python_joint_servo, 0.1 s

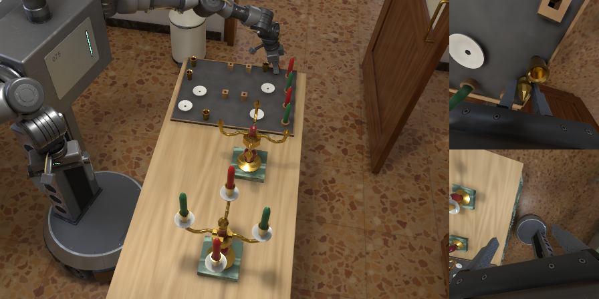R joints 153 53 -125 133 -80 38 -152, 360 -359 1240, 0 0 -100, -72 -70 0, 110. L joints 75 47 -124 29 -38 25 -64, 586 693 858, 25 11 -96, -38 93 0, 31. Torso joints 824. Base. Camera 951 -783 2200, -23 57 -79, 91 41 4
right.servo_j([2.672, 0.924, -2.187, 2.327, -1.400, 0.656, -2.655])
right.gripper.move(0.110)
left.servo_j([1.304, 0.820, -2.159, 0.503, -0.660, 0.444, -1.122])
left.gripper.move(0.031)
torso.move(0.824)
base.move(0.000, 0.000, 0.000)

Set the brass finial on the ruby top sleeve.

right.servo_j([2.672, 0.925, -2.187, 2.327, -1.400, 0.655, -2.655])
left.servo_j([1.321, 0.832, -2.156, 0.528, -0.672, 0.430, -1.126])
left.gripper.move(0.018)
